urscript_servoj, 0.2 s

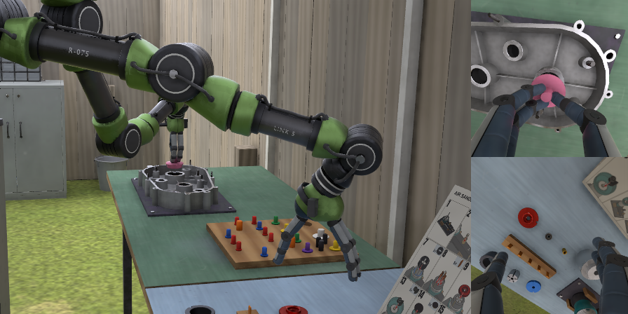R joints 3 72 3 11 -114 18, 706 -236 134, 0 -1 -100, 94 -34 0, 126, tips 0 -75 146, 12 74 147, -12 74 147. L joints 69 25 90 -25 -87 -141, 244 759 111, 1 -6 -100, -39 92 -6, 3, tips 0 9 144, 12 -14 147, -12 -7 145. Torso joints 655. Base. Camera 668 -1392 567, -10 97 -20, 99 11 3
servoj([0.0565, 1.2632, 0.0593, 0.1975, -1.9910, 0.3092]) # right
rq_move(0) # right
set_thumb([0.000, -0.075, 0.146]) # right
set_index([0.012, 0.074, 0.147]) # right
set_middle([-0.012, 0.074, 0.147]) # right
servoj([1.2047, 0.4327, 1.5638, -0.4336, -1.5130, -2.4632]) # left
rq_move(249) # left
set_thumb([0.000, 0.009, 0.144]) # left
set_index([0.012, -0.014, 0.147]) # left
set_middle([-0.012, -0.007, 0.145]) # left
set_torso([0.655])
set_base([0.000, 0.000, 0.0000])

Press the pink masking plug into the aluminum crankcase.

servoj([1.2069, 0.4430, 1.5118, -0.4205, -1.4994, -2.4533]) # left
rq_move(255) # left
set_thumb([0.000, -0.013, 0.132]) # left
set_index([0.012, 0.014, 0.132]) # left
set_middle([-0.012, 0.006, 0.138]) # left
set_base([0.000, 0.000, 0.0003])
